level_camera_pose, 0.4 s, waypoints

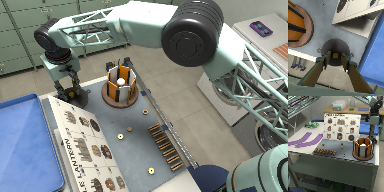R -242 794 531, 1 100 0, -77 0 -64, 48. Camera 1686, 12 82 56, 99 -15 0
R439698383501600500423500436048

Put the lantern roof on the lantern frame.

R440699383500600500422500437008
